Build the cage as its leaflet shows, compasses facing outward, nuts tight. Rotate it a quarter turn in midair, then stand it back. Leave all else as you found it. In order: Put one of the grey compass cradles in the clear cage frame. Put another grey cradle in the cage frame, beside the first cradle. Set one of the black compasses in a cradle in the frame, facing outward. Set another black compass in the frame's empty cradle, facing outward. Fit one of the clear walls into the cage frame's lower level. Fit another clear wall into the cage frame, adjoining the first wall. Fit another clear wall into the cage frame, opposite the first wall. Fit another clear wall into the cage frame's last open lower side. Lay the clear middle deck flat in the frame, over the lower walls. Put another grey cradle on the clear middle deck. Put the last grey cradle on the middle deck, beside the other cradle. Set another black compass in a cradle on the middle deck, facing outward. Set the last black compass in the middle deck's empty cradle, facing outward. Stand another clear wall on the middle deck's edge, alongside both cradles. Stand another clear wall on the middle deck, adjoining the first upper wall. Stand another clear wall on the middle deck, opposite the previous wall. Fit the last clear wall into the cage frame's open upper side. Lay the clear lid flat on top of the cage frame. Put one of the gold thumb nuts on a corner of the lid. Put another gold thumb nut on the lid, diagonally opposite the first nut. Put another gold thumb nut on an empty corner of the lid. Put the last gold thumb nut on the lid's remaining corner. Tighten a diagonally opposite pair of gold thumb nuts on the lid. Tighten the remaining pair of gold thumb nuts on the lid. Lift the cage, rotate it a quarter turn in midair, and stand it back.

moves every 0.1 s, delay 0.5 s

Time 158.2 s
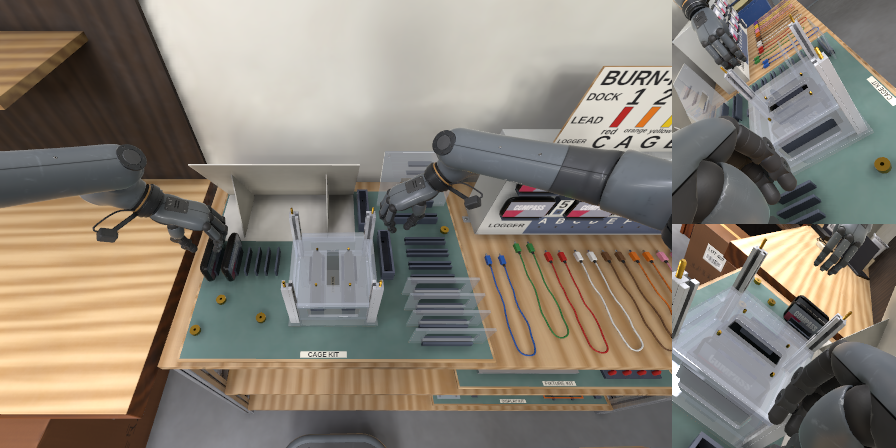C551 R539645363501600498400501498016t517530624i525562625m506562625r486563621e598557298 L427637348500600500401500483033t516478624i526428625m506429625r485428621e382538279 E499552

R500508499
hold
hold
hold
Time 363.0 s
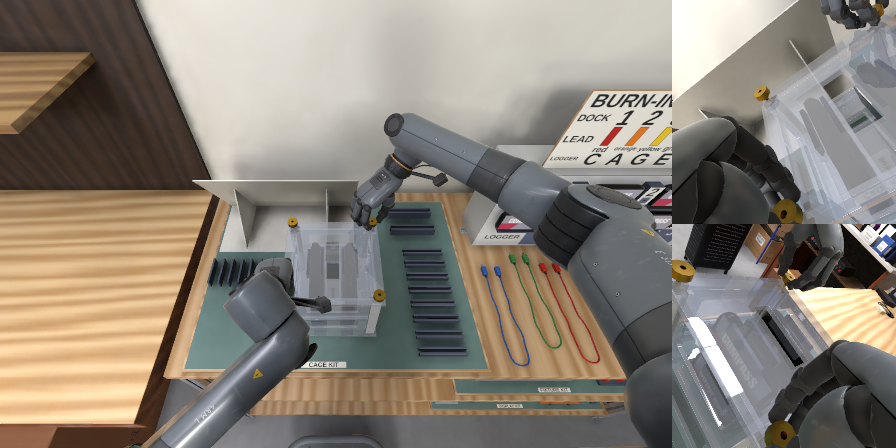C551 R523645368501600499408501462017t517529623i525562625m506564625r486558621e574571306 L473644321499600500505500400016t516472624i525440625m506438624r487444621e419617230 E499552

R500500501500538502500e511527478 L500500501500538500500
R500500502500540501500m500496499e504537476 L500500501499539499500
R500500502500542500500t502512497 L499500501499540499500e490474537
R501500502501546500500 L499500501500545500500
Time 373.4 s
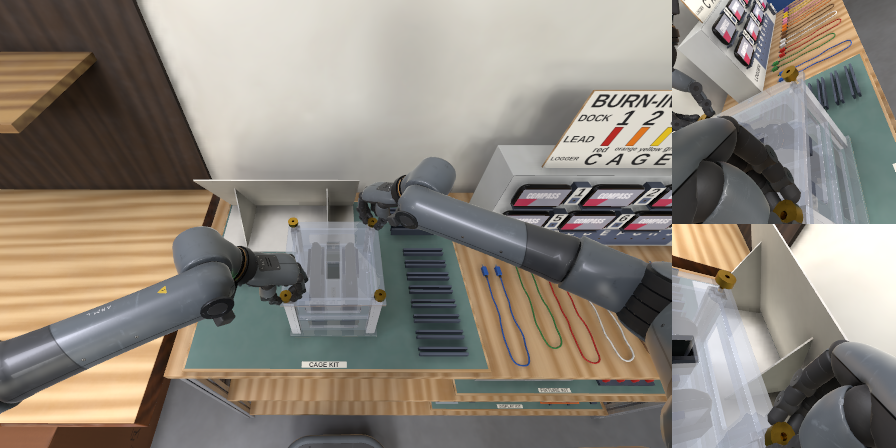C551 R522645368500600499438501579016t516530624i525561625m506564625r487556621e598582286 L473644321499600501405499467016t517472624i525440624m506439625r487445621e384587255 E499552

R503501501499551499500 L501499503500550500500
R503500500499543498500e457505512 L501500502500542500500
R502500499499533498500t501509498i500494498 L502499502500533501500t499490497i500506498m500504498
R502500499500518499500t500503499i500498499m500499499 L503499502500518501500t500497499i500502499m500502499
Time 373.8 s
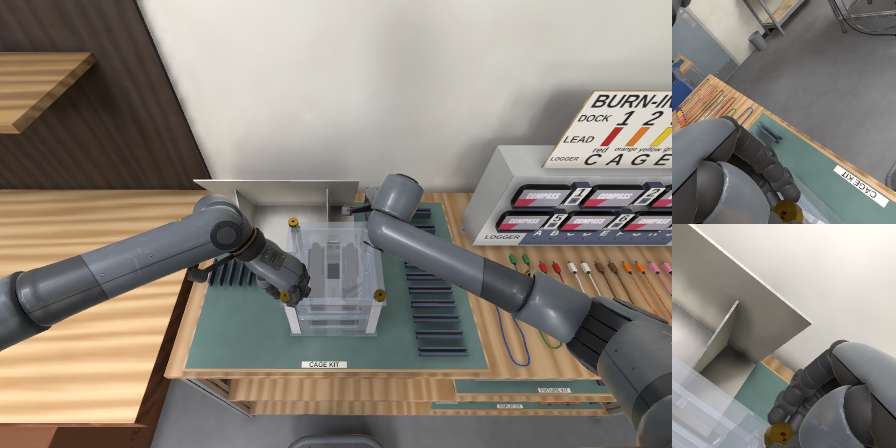C551 R522645369499600500510500600016t517530624i525561625m506564625r487556621e588596281 L473644321500600501409499541016t518472624i525440625m506439625r487445621e387580273 E499552

R502500499t500499500i500501500m500501500r500501500 Lt500501500i500499500m500500499r500499500
Rt500499500i500502500m500502500r500502500 Lt500502500m500499500r500498500
R502500499499498500500t500499500i500502500m500502500r500503500 L502500501500499500500t499502500i500499500m500498500r500497500
R501501499499488500500t500498500i500502500m500503500r500503500 L502500501500489500500t499502500i500498500m500498500r500497500
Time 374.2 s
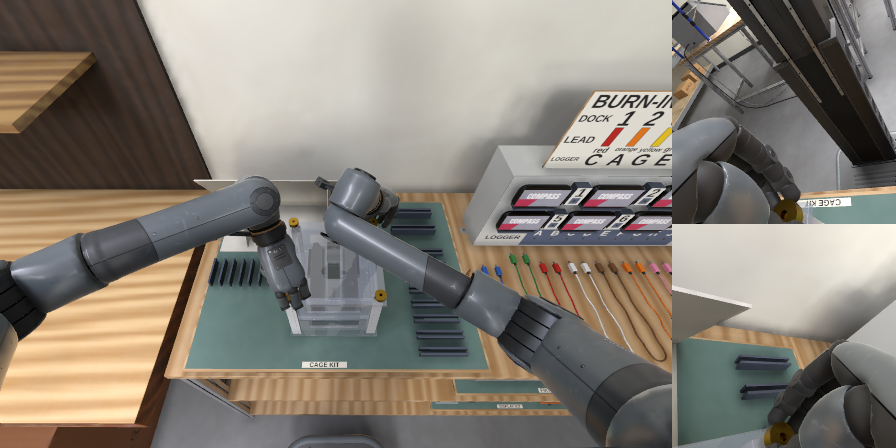C551 R522644369500600501571500570016t517530624i525561625m506563625r487556621e569603285 L473644321501600501454500589016t518471624i525440625m506438625r487445621e399581286 E499552

R501501500500475500500t500496500i501506500m500505500r499507500 L501500500500476500500t499504500i501494500m500495500r499494500
R500500500500462500500m500503500r499509500e540495492 L501499499500462500500i501494500r499491500
R500499499500452500500t500498499m500501500r499508500 L501499499500453500500t499500500r499491500
R499499498500448500500i500501500 L500500499500449500500i500499500
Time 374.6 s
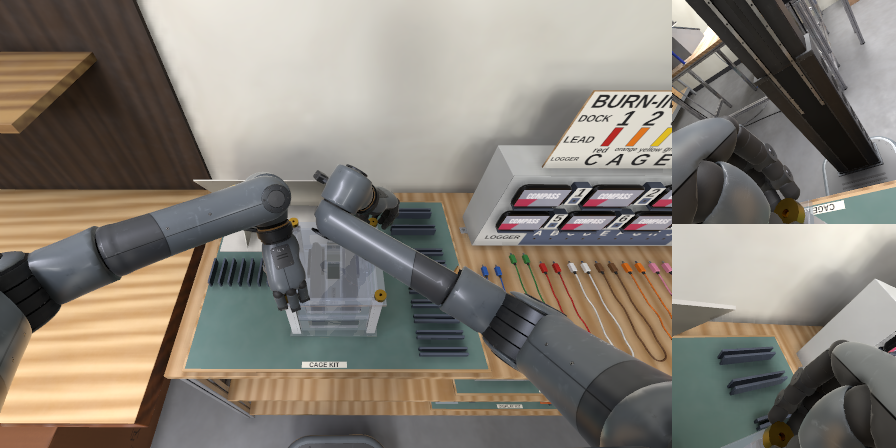C551 R522644369500600501578499563020t517527624i525563625m506565625r486558621e564603286 L473644321500600501463500593020t519473624i525438625m506437624r487444621e402580290 E499552

R499499498500447500500t500501500e543479494 L500500499501449500500
R499500499500447501500 L500500500501449500500
R500500499500448501500 L500500500500449499500
R500499500500450501500t500501500 L501500500500451499500e491513460
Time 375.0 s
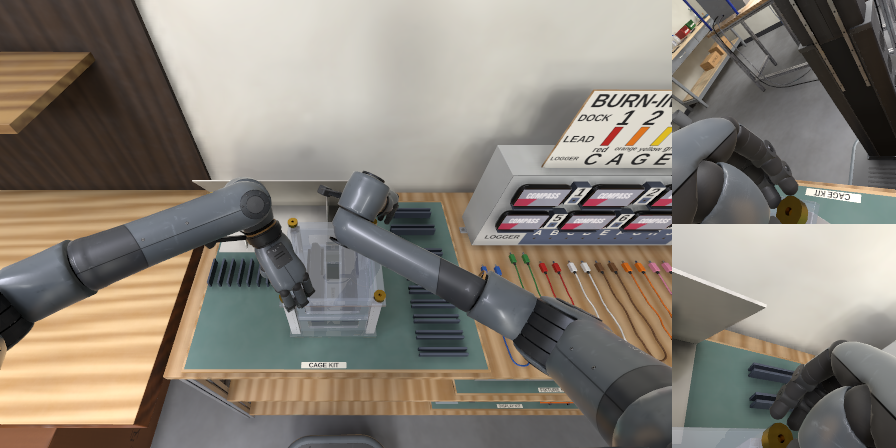C551 R522645369500600500544500590029t517524624i525568625m506569625r486566621e574602283 L473643321500600500427500569028t518477624i525431625m506432624r486435621e396581283 E499552

R501498500500452501500 L502500500501454499500
R502498500500456501500 L502500500501457500500
R502499501500457501500 L501500500501458500500
R501499501499457501500 L500499501501457500500
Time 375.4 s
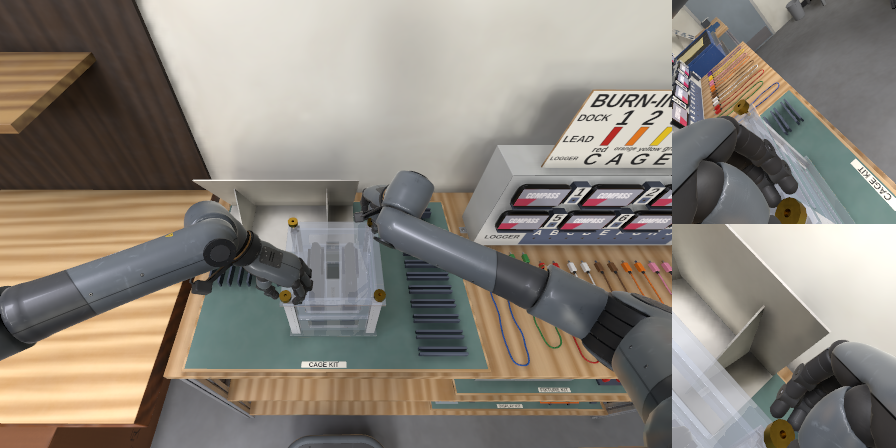C551 R522645368501600499468501595028t517524624i526569625m506569625r485569621e592593282 L473643322499600500400499499027t517475624i526431625m506432625r485431621e385580268 E499552

R499498500499454501500 L500500501501454501500
R498498499500451501500 L500500501501452501500
R498499500500449501500 L500500501501450501500
R498499500499450501500t500504500i500495500m500496500r500496500 L500500501500451501500t500496500i500504500m500503500r500503500
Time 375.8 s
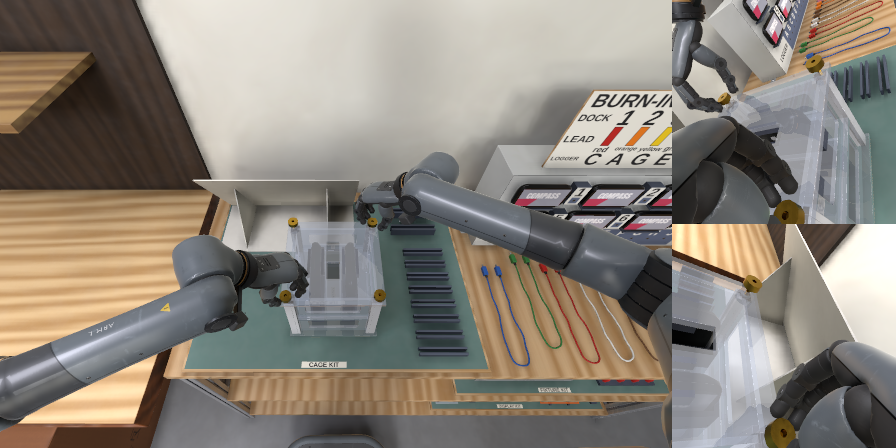C551 R523645368502600499415502552028t517525624i526569625m506569625r485569621e598579288 L473644321500600499423499436027t517475624i525431625m506432625r485431621e384589252 E499552

R498498500499457500500t500505500i499494500m500495500r500495500 L500500500500458501500t500494500i499506500m500505500r500505500
R499499500500469500500t500505500i499493500m500495500r500495500 L500500500500470501500t500497500i499506500m500505500r500505500
R499499499500483500500t500505500i499493500m500495500r500494500 L500500500500484501500t501500500i499506500m500505500r500505500
Rt500499500i499493500m500499500r500495500 L501500500i499506500m500505500r500505500
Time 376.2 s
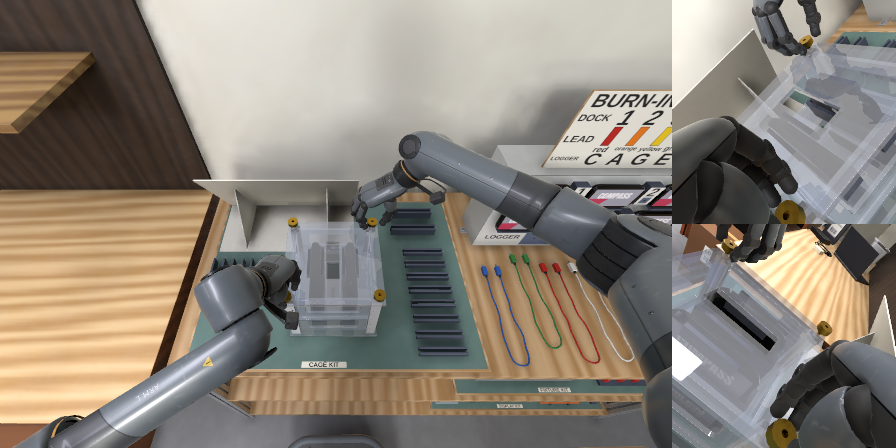C551 R523645368501600500401501486028t517525624i526569625m506569625r485569621e588576298 L473644322500600500481500402027t517475624i525431625m506432625r485431621e399607239 E499552

Rt500503499i500497499m500499499r501493500 Li500502500m500505500r500505500
Rt500509498i500496498m500498499 Lt500494499i500503499m500501500r501506500
R500500501500503499500t501512497i500495498m500497499 L501500499500503500500t500489498i500505498m500501499
R499499501500513500500t500510497i500495498 L501501499500513500500t501484496i499508497m500502498
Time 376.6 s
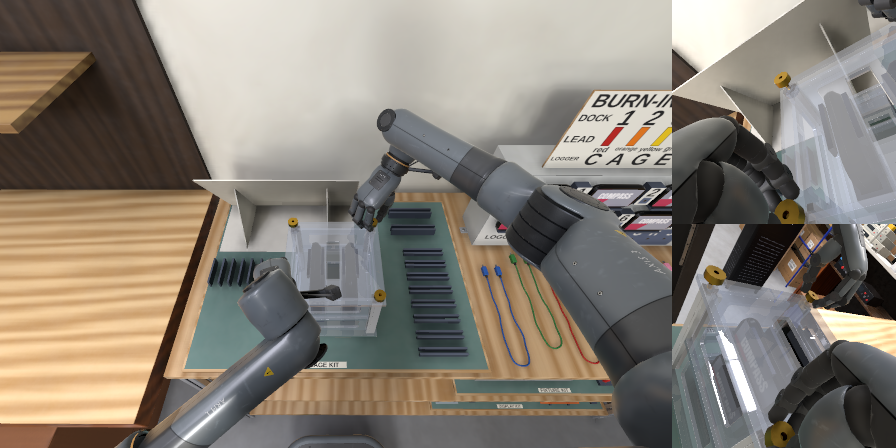C551 R523644368500600500424500436018t517528624i525562625m506564625r486564621e567572307 L473644321501600500535500406020t516474624i525437625m506437625r486436621e419617235 E499552

R499499500500525500500t500510497e535505489 L500501499500525500500m500504498e469488500
R499500500500539500500i500494498 L500501499500538500500t501491497i500505498m500503498
R499500501500547500500t501510498 L500501500500547500500t501491498i500506498m500504498
R499499501501550501500t502512497i499493498m500496498 L500500500500550500500t502489497
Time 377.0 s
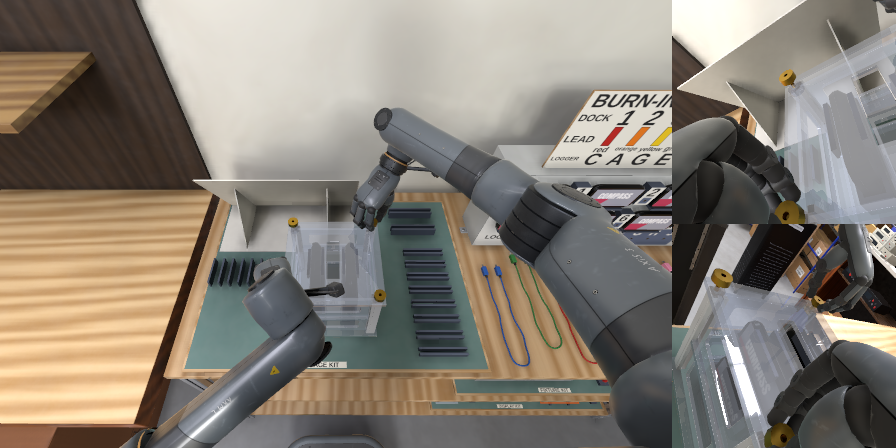C551 R523644368501600499424500434017t517529624i525560625m506563625r487556621e565572308 L473644321500600500536500407018t516474624i525440625m506439625r487443621e421618236 E499552

R500500502501550501500t502513496i499492497m500495498e542499475 L499500500500549500500t502487497i499507498m500504499e451459523
R500500502500547501500e531501477 L499500500500547500500
R500500501500544501500e517521474 L499500500499543499500
R500500501500544501500e507534471 L499500501499543499500
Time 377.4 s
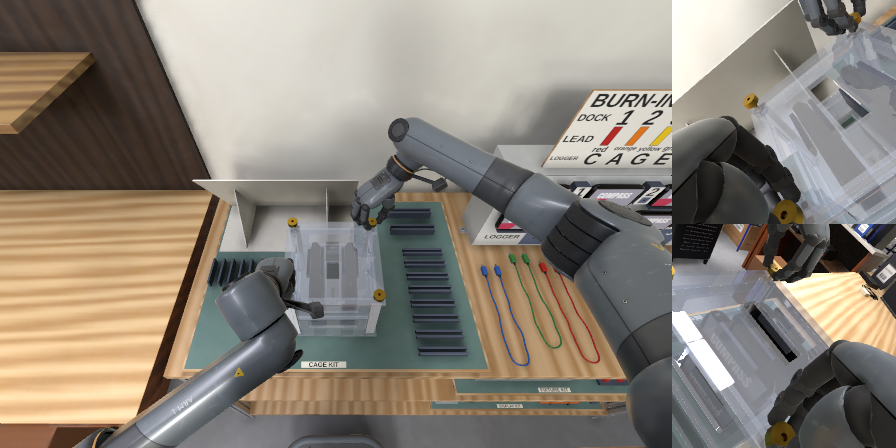C551 R523645368502600499403501474016t516530623i525561625m506564625r487556621e578574303 L473644321499600500492500400016t516472623i525440625m506438624r487445621e409613236 E499552

R501500502500545501500 L499500501499544500500
R501500502501547500500 L499500501500546500500e497471540
R501500502501550499500 L499500502500548500500
R502500502500551499500 L500500502499550500500
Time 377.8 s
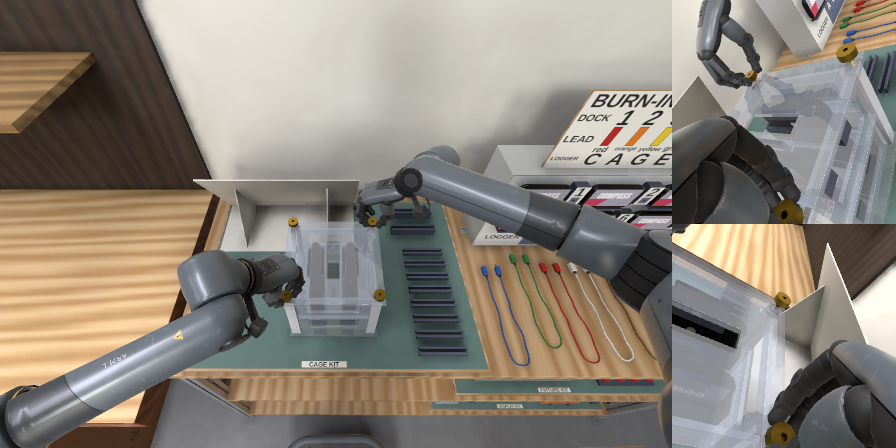C551 R523645368501600499410502544016t517530623i525561625m506564625r487556621e596576292 L473644321499600501429500430016t517472623i525440625m506438625r487445621e389597246 E499552

R502500502500552500500 L500500502499552500500
R502500502500553499500 L500500502499552500500
R502500501500552499500 L501500502499552500500
R502500500500548499500 L501500502500548500500
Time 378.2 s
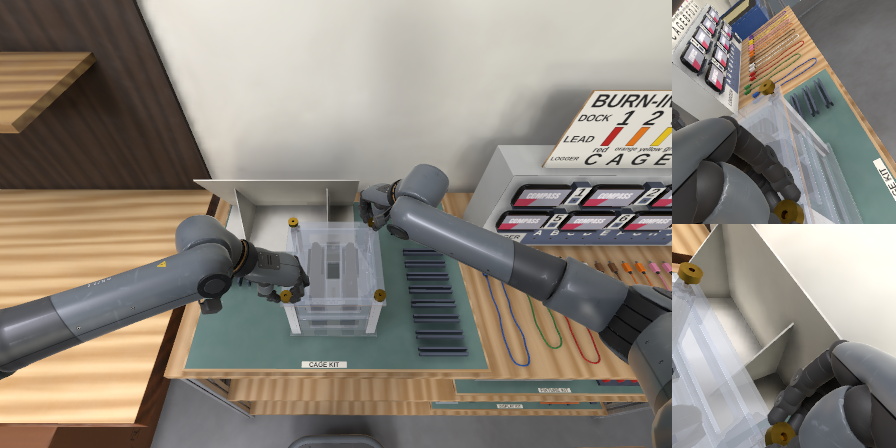C551 R522645368500600499458500591016t517530623i525561625m506564625r487556621e596590282 L473644321499600501401499489016t517472623i525440625m506438625r487445621e382581262 E499552

R502500500500539499500e462502512 L501500502500539500500
R502499499500527499500t501508498i500495499m500497499 L502500501500528501500t500493498i500505498m500503499
R502499499499513500500t500501500i500499500m500499500 L502500501500514501500t500499500i500501500m500501500
R502500499499504500500t500499500i500501500m500501500r500501500 Lt500501500i500499500m500499500r500499500
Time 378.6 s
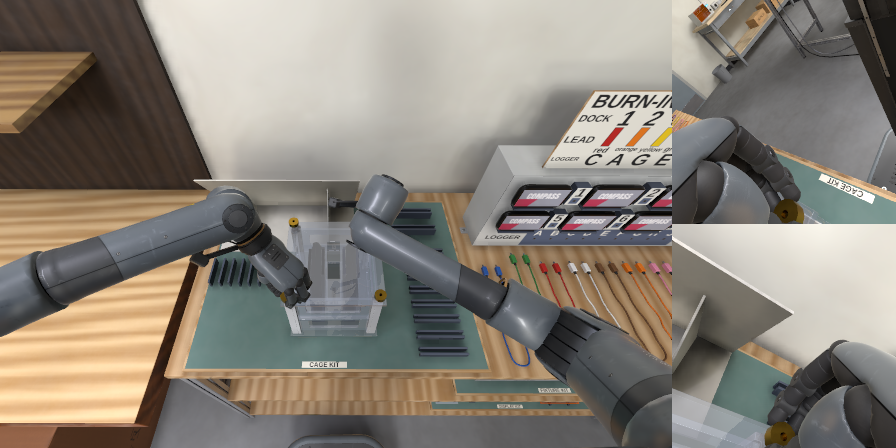C551 R522645369499600500535500594016t517530623i525561625m506564625r487556621e580602280 L473644321500600501421499561016t517472623i525440625m506438625r487445621e391579279 E499552

Rt500499500i500502500m500502500r500502500 Lt500502500m500499500r500498500
R501500499500494500500t500499500i500502500m500503500r500503500 L502500500500496501500t500502500i500499500m500498500r500497500
R500500500500483500500t500498500i500502500m500503500r500503500 L502500500500485501500t500503500i500498500m500497500r500497500
R501500500500471500500t499497500i500503500m500503500r500504500 L501500500500472500500t499504500i501493500m500495500r499493500
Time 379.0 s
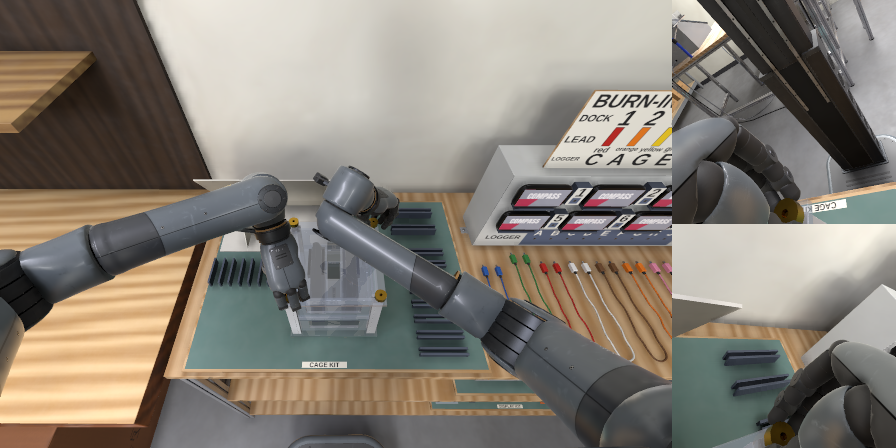C551 R522644369500600501576499565016t517530623i525561625m506564625r487556621e564604284 L473643321501600501461500592017t517472623i525439625m506438625r487445621e401579289 E499552

R500500499500458500500t499497499e542495490 L501500499500459500500t499502500i501493499r499491500
R499500498500450500500 L500499499500452500500t499499500i500496499r499491500
R499500498500448501500 L500499499501449500500t500498500i500500499
R499500498500447501500t500501501i500502500r500505500e543478496 L500500499501448499500i500501500
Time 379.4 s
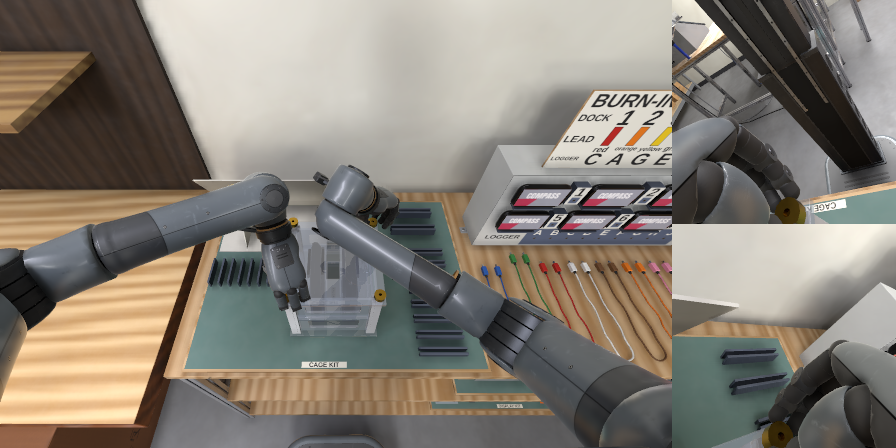C551 R522644369500600501573499568021t518527624i525564625m506566625r486558621e563604284 L473643321500600501457500590022t518474624i525437625m506436625r486442621e401579290 E499552

R499499499500447501500t500502501r499508500 L500500500501449499500
R499499500500448501500r499506500 L500500501500450499500
R500499500500450501500t500501500 L501500500500452499500
R501499500500452501500 L502500500501454499500e503530460
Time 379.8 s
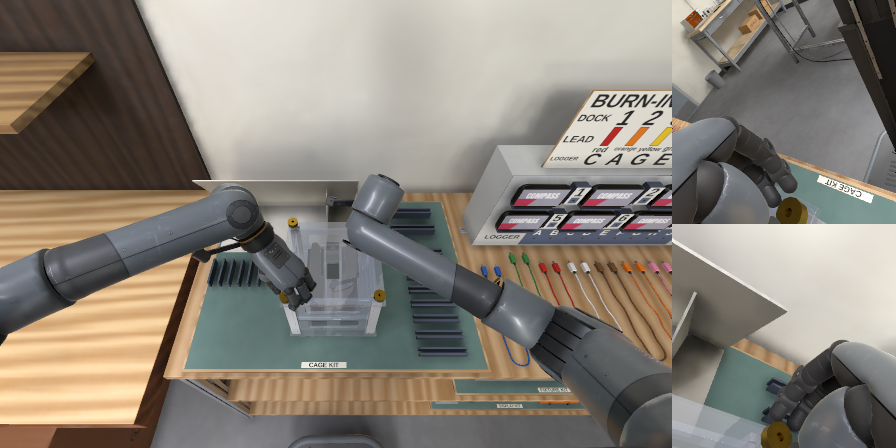C551 R522645369501600500519500598027t517523623i525566625m506568625r486561621e579602281 L473644321499600500412499548029t517476624i526430624m506432625r486433621e392580280 E499552

R501499500499453501500 L502500500501454500500
R501499499499454501500 L501500500501454500500
R501499499500452501500 L501500501501453501500
R499498500500450502500 L500500501501451501500
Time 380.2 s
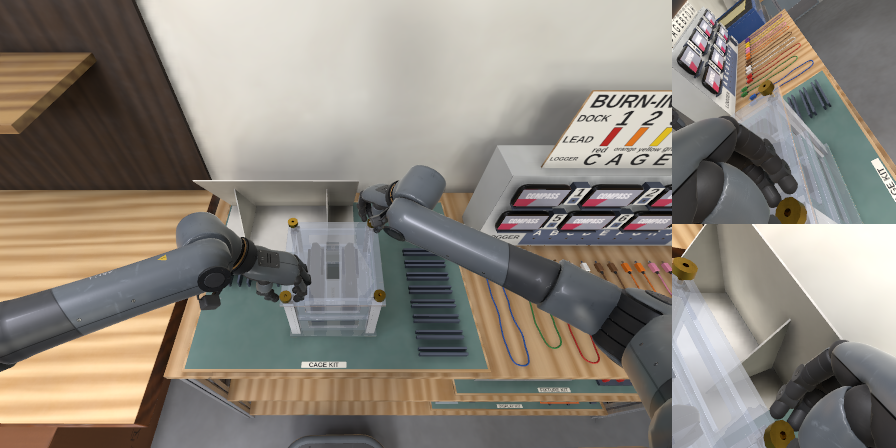C551 R522646368501600499445501584027t517525624i525568625m506568625r486568621e594591281 L472644322499600500403499474027t517475624i526431624m506432625r485431621e382579264 E499552

R498498500499448501500 L500500501501449501500
R498499500499448501500t500502500i500497500m500498500r500498500 L500500501501449501500t500498500i500501500m500502500r500502500
R498499500499455501500t500506500i499493500m500495500r500494500 L500500500500456501500t500495500i500504500m500506500r500505500e549527496
R498498500499465500500m500495500 L500500500500465501500t500495500
